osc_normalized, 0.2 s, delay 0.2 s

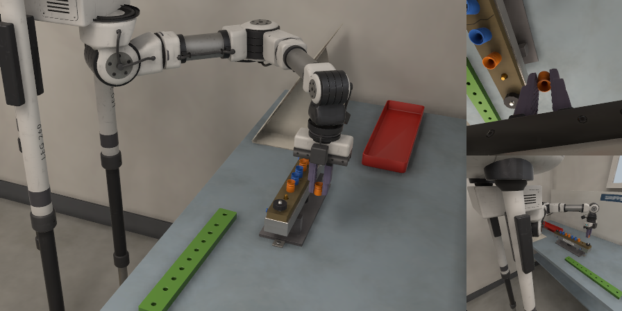R 742 -48 146, 0 0 -100, 100 -2 0, 17. Base. Camera 919 -1130 797, -28 83 -47, 94 34 3

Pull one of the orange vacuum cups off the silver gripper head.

[0.146, -0.008, -0.210, 0.000, 0.000, 0.000, 1.00, 0.000, 0.000, 0.000]
